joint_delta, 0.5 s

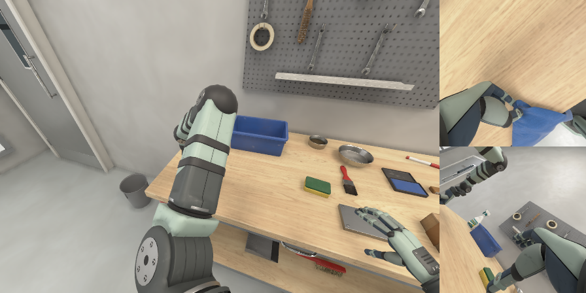R joints 99 28 61 97 -23 -11 -86, 503 109 164, 14 75 -64, 11 63 76, 81, tips 13 -10 103, 18 89 104, 3 90 105, -11 90 102. L joints 137 33 -73 106 -36 -33 1, 187 533 22, -39 -58 -72, -39 -60 70, 0, tips 13 -33 103, 14 -46 104, 5 -37 52, -8 -36 47. Torso joints 736. Camera 92 80 583, 35 72 -60, 90 -43 0

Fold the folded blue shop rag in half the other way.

R500501500501500500500500 L494524530421502460523500t501491497i501509496m500500500r500501500
